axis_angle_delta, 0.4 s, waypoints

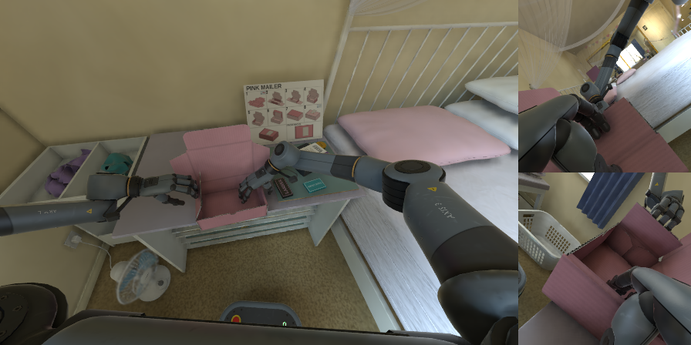R 531 36 775, 0 5 -100, -36 93 5, 96, tips 17 -9 122, 29 106 123, 6 107 124, -18 107 121. L 440 263 875, 16 -52 -84, -24 80 -54, 47, tips 17 -15 123, 26 -78 124, 6 -79 125, -15 -78 121. Base. Head 3 48. Camera 126 5 1366, 67 3 -74, 5 -100 0

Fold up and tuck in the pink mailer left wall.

right position: -0.3 -0.5 -1.6; rotation: -0.96 0.01 0.28 2.7; gripper: 8.5; thumb: 0.1 0.1 -0.1; index: 0.0 -0.1 0.0; middle: -0.1 -1.1 0.3; ring: 0.0 0.0 0.0
left position: 0.2 -0.1 -0.1; rotation: 0.37 0.93 0.04 0.2; gripper: 4.8; thumb: -0.1 0.0 0.1; index: 0.0 -0.3 0.0; middle: 0.0 0.1 0.0; ring: 0.0 0.0 0.0
base: 0.0 0.0 0.0
head: 0.2 0.0
